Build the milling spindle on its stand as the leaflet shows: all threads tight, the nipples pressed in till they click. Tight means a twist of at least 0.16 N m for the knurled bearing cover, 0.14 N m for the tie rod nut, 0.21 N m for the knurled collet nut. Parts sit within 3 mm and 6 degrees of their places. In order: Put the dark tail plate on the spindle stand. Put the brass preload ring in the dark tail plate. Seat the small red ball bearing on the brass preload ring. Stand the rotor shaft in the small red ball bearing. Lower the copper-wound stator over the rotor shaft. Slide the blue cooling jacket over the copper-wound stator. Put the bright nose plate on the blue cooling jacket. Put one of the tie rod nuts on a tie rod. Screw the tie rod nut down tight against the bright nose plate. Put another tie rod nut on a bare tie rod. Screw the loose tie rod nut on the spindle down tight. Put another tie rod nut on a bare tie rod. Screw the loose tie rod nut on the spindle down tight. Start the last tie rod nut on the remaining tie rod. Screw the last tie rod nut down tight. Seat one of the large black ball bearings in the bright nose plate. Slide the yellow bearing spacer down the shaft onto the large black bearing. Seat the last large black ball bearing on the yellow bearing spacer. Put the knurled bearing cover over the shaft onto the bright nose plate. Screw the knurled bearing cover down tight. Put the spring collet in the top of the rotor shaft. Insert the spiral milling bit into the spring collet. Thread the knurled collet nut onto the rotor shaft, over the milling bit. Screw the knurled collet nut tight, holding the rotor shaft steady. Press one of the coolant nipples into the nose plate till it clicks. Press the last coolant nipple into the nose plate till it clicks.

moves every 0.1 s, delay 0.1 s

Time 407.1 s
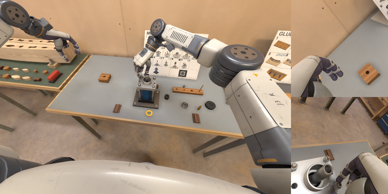C552 R500595363500600500415500448010t515531624i515569626m507543574r490540566l479539559e567546314 L408572374500600500471500404061t515491624i524416625m506415625r490460566l478461560e372550280

R485501501t499499500i500493499
R485500483
R498499477i500499500e527493499
R510499483
R516500500t505504500
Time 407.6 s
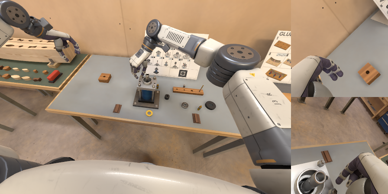C552 R496595360500600500415501448012t510526625i515563625m507543574r490540566l479539559e565546314 L408572374500600500471500404061t515491624i524416625m506415625r490460566l478461560e372550279

R515500516t505505500
R503500523t502502500
R491501518t500501500i500497499
R485501501t499500500i500493498
R485500483i500497499
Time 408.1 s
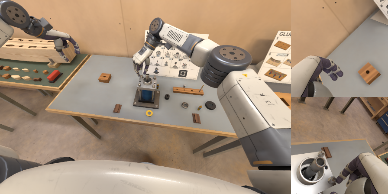C552 R498595366500600500415500448008t516531625i515564626m507543574r490540566l479539559e561547314 L408573374500600500471500404061t515491624i524416625m507415625r490460566l478461560e372550279

R498499477i500499500
R509499480e532494497
R509500488i500501500
Rt505506499
R499500499t502502499
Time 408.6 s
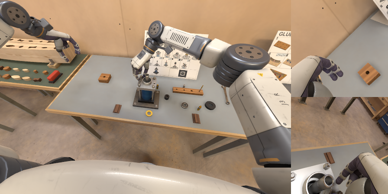C552 R497595358500600500415500448008t514530625i515563625m507543574r490540566l479539559e570546314 L408573374500600500471500404061t515491624i524416625m506415625r490460566l478461560e372550279

Rt501500500
R501500502t500499500
R508500512t499499500
R512500522t499500500
R503501523
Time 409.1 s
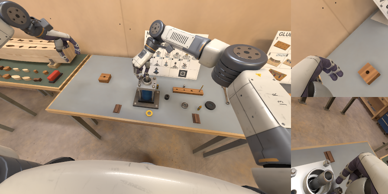C552 R499595361500600500415500448008t515530624i515564625m507544574r490540566l479539559e569546314 L408573374500600500471500404061t515491624i524416625m506415625r490460566l478461560e372550279

R491501518i500496500
R485500500i500492499
R485500482i500497500
R498499477e527494499
R510499483i500501500
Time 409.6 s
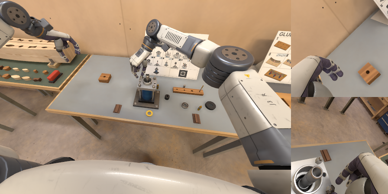C552 R495595361500600500415500448010t513528625i515563626m507543574r490540566l479539559e562547314 L408573374500600500471500404061t515491624i524416625m506415625r490460566l478461560e372550279

R516500500t505504500
R514500516
R503500522
R491501518
R485501501i501493499
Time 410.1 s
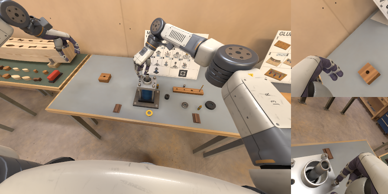C552 R499594365500600500415500448010t515531625i515568626m507543574r490540566l479539559e564546315 L408572374500600500471500404061t515491624i524416625m507415625r490460566l478461560e372550280

R485500483t500499500
R497499477i500499500e527495499
R509499482e530494497
R509500497t504504499
R503500511t504506499
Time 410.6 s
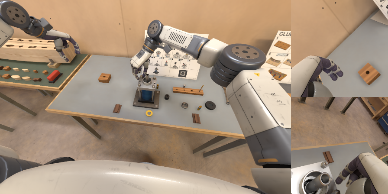C552 R497595359500600500415500448011t514527625i516563626m507543574r490540566l479539559e568546314 L408573374500600500471500404061t515491624i524416625m506415625r490460566l478461560e372550279

R499500512
Rt500501500
R501500501t500499500
hold
hold
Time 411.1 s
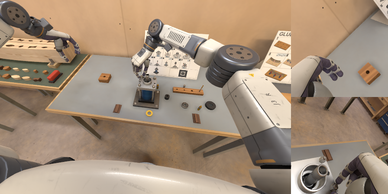C552 R498595362500600500415500448007t516531624i516563626m507543574r490540566l479539559e565547314 L408573374500600500471500404061t515491624i524416625m507415625r490460566l478461560e372550279

hold
R507500503
R512500506
R505500511
R493501512
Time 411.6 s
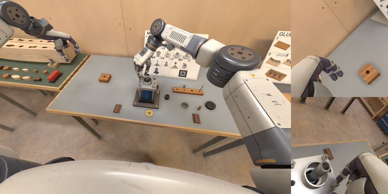C552 R500595364500600500415500448011t515530624i515570627m507543574r490540566l479539559e566547314 L408573374500600500471500404061t515491624i524416625m506415625r490460566l478461560e372550279

R485501499i501492498
R484500483i500496499
R497499477i500499500e526493499
R510499483i500501500e529494497
R516500499t503505500i500501500
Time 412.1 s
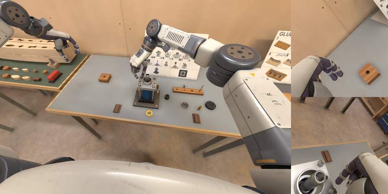C552 R496595360501600500415501448012t512525625i515562625m507543574r490540566l479539559e565546314 L408572374500600500471500404061t515491624i524416625m506415625r490460566l478461560e372550279

R514500517
R502501523
R491501518
R485501501t500499500i500493499
R485500482
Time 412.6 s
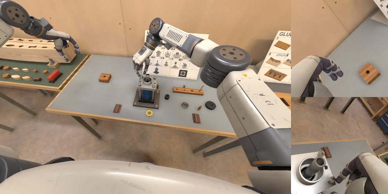C552 R498595366500600500415500448008t515531625i515564625m507543574r490540566l479539559e561547314 L408573374500600500471500404061t515491624i524416625m506415625r490460566l478461560e372550279

R497499477i500499500e528495498
R510499483e530494497
R516500500t504504499
R515500516t504506499
R503500523t501502500
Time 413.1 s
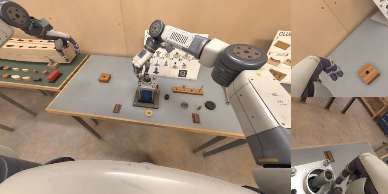C552 R499595361500600500415500448009t515529624i515563626m507543574r490540566l479539559e569546314 L408572374500600500471500404061t515491624i524416625m506415625r490460566l478461560e372550279

R491501518i500497499
R485501501i500493498
R485500482
R498499477
R510499483i500501501e530495497
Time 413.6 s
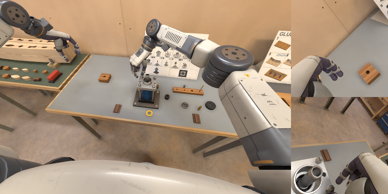C552 R495595361500600500415500448010t513528625i515563625m507543574r490540566l479539559e562547314 L408573374500600500471500404061t515491624i524416625m506415625r490460566l478461560e372550279

R516500499t504504499e514495499
R514500516t504505499
R503500523t501502500
R491501518t499500500
R485501501t499499500i500493498
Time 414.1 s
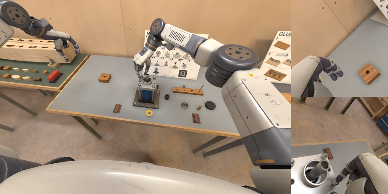C552 R499595365500600500415500448009t516531625i515568627m507543574r490540566l479539559e564546314 L408573374500600500471500404061t515491624i524416625m506415625r490460566l478461560e372550279

R485500482
R498499477i500499500
R510499483
R516500500t505504499
R514500516t505506499
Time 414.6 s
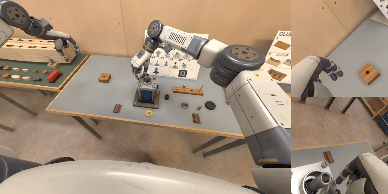C552 R498595359500600500415500448011t513527625i515563626m507543574r490540566l479539559e568546314 L408573374500600500471500404061t515491624i524416625m506415625r490460566l478461560e372550279

R503500522t501502500
R491501518i500497499
R485501501t499499500i500493498e487497499
R485500483i500497499e510493499
R498499477i500499500e528495498
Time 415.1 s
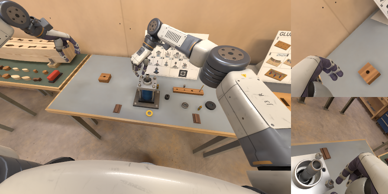C552 R496595364500600500415500448007t515531624i515563625m507543574r490540566l479539559e560547314 L408573374500600500471500404061t515491624i524416625m506415625r490460566l478461560e372550279

R510499482i500501500e531498497
R516500500t504504500e515502498
R515501516t505506500e493503501
R502501523t502502500
R490500518t500501500i500497500
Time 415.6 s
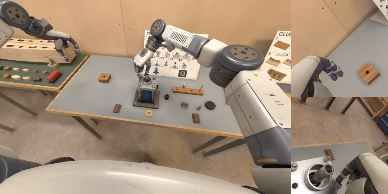C552 R500595363500600500415500447010t516531625i515569626m507543574r490540566l479539559e567546314 L408572374500600500471500404061t515491624i524416625m506415625r490460566l478461560e372550279

R485500501t499499500i500492499
R486500482i500497500
R498499477i500499500
R509499481
R509500488t506504500e520496498
